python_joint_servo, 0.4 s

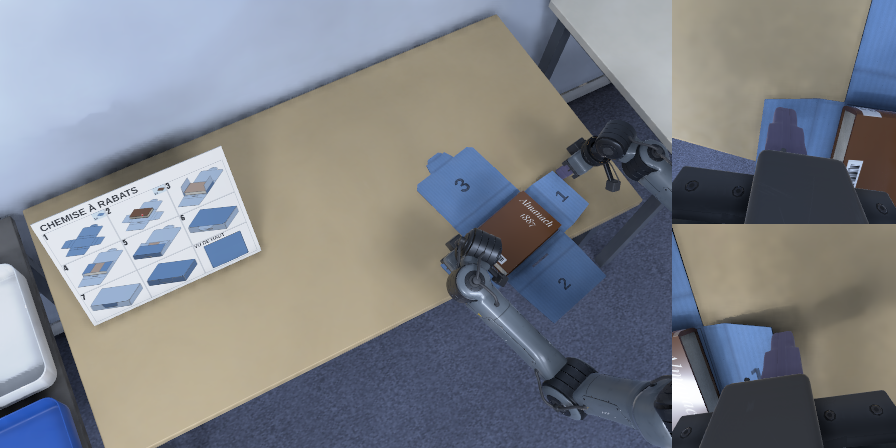R joints 24 -7 -4 76 -18 -84 15, 608 -113 39, 25 14 -96, 17 -98 -10, 0. L joints 17 0 15 88 -66 -87 62, 547 257 38, 29 -4 -96, 17 -98 9, 0. Torso joints 458. Base. Camera 157 794 1520, 37 -21 -90, -49 -87 0
right.servo_j([0.412, -0.119, -0.071, 1.327, -0.321, -1.472, 0.270])
right.gripper.move(0.000)
left.servo_j([0.295, 0.006, 0.255, 1.536, -1.150, -1.519, 1.080])
left.gripper.move(0.000)
torso.move(0.458)
base.move(0.000, 0.000, 0.000)

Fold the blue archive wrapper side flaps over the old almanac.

right.servo_j([0.390, -0.158, -0.047, 1.383, -0.326, -1.467, 0.271])
left.servo_j([0.294, -0.037, 0.288, 1.580, -1.178, -1.509, 1.091])
